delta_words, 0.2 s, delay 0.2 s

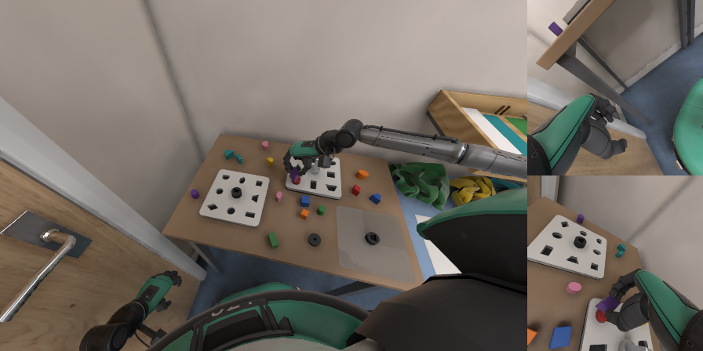R 120 462 395, 0 100 -1, -84 0 54, 22, tips 15 28 124, 24 66 125, 6 65 125, -10 41 57, -22 41 52. L -289 708 62, -1 100 0, -21 -1 -98, 40, tips 15 -19 125, 21 -74 125, 4 -74 125, -12 -75 122, -27 -77 109. Base. Camera 1352, 1 78 63, 100 -2 0

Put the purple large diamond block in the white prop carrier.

R right 28 down 16 away 68 tipaway 1 cw 12 close 16t502524492i499488497m500489496r499502499l500501499 L right 0t501500499i500500500m500499500r500500500l500500500 B500500500
